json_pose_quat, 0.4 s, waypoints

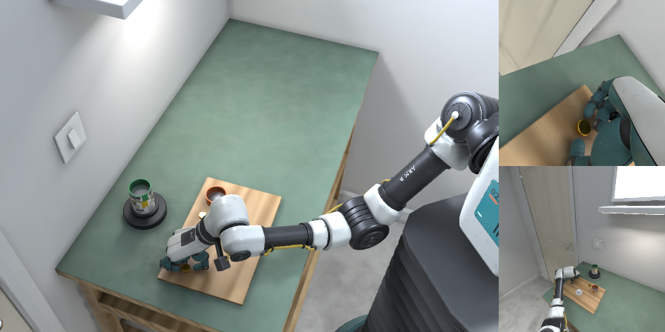R 597 -268 5, 0 0 -100, 97 -26 0, 18, tips 17 24 106, 17 70 108, 6 44 74, -10 40 66, -22 39 60. Base. Camera 661 352 1103, -21 -61 -76, -95 32 1
{"arm": {"position": [0.597, -0.268, 0.005], "rotation": [0.001, 0.792, 0.610, 0.000], "gripper": 0.018, "thumb": [0.017, 0.024, 0.106], "index": [0.017, 0.070, 0.108], "middle": [0.006, 0.044, 0.074], "ring": [-0.010, 0.040, 0.066], "little": [-0.022, 0.039, 0.060]}, "base": [0.000, 0.000, 0.000]}

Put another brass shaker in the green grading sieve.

{"arm": {"position": [0.598, -0.268, 0.004], "gripper": 0.005, "thumb": [0.017, 0.033, 0.107], "index": [0.018, 0.058, 0.108], "middle": [0.006, 0.043, 0.075], "little": [-0.021, 0.039, 0.060]}}
